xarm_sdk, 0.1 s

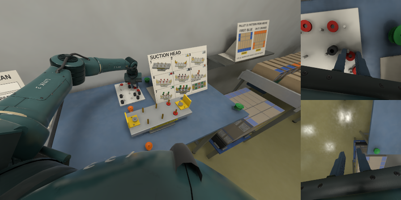R 390 -401 1162, 0 0 -100, 64 77 0, 29. L 649 284 872, 23 7 -97, 30 -95 0, 22. Base. Head 15 46. Camera 107 21 1340, 67 18 -72, 26 -97 0
right.set_servo_cartesian([390.3, -400.6, 1162.3, 179.9, -0.1, 140.3])
right.set_gripper_position(222)
left.set_servo_cartesian([649.5, 284.1, 872.1, -180.0, -14.2, 17.6])
left.set_gripper_position(174)
base.move(0.0, 0.0, 0.0)
head.move(15.0, 46.0)

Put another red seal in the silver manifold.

right.set_servo_cartesian([390.6, -400.6, 1162.2, 179.9, -0.2, 140.3])
left.set_servo_cartesian([649.5, 284.0, 881.1, -179.9, -14.2, 17.5])
left.set_gripper_position(0)
